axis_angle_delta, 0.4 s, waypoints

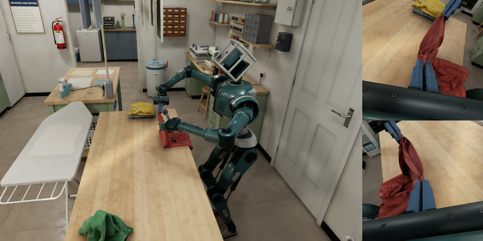R 510 -130 1052, 22 84 -50, 97 -25 -1, 3. L 509 84 1047, 21 -84 -50, -97 -25 1, 3. Base. Camera 675 1443 1790, -18 -87 -46, -98 19 2

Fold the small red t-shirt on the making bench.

right position: 4.5 -0.3 -1.5; rotation: 0.19 0.77 -0.60 15.0; gripper: 0.0
left position: 4.7 -0.2 -1.2; rotation: -0.15 0.78 0.61 15.0; gripper: 0.0
base: 0.0 0.0 0.0
